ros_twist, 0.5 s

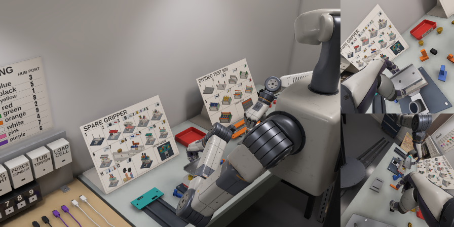R 414 -285 168, 0 0 -100, 9 100 0, 25, tips 15 19 124, 15 75 125, 6 43 74, -10 40 66, -21 39 59. L 481 6 118, 0 1 -100, -100 -1 0, 51, tips 15 -13 124, 24 -78 125, 6 -78 125, -10 -42 56, -22 -42 51. Base. Camera -325 947 1059, 63 -60 -50, -69 -72 0

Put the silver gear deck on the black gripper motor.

right_twist: {linear: {x: 0.000, y: 0.000, z: 0.000}, angular: {x: 0.00, y: 0.00, z: 0.00}}
right_gripper: {position: 0.025}
right_thumb: {thumb_x: 0.000, thumb_y: 0.000, thumb_z: 0.000}
right_index: {index_x: 0.000, index_y: 0.000, index_z: 0.000}
right_middle: {middle_x: 0.000, middle_y: 0.000, middle_z: 0.000}
right_ring: {ring_x: 0.000, ring_y: 0.000, ring_z: 0.000}
right_little: {little_x: 0.000, little_y: 0.000, little_z: 0.000}
left_twist: {linear: {x: 0.002, y: -0.002, z: -0.008}, angular: {x: 0.00, y: 0.00, z: 0.00}}
left_gripper: {position: 0.036}
left_thumb: {thumb_x: 0.003, thumb_y: 0.002, thumb_z: 0.000}
left_index: {index_x: 0.000, index_y: 0.000, index_z: 0.000}
left_middle: {middle_x: 0.000, middle_y: 0.000, middle_z: 0.000}
left_ring: {ring_x: 0.001, ring_y: -0.003, ring_z: -0.002}
left_little: {little_x: 0.000, little_y: 0.000, little_z: 0.000}
cmd_vel: {linear: {x: 0.000, y: 0.000}, angular: {z: 0.000}}
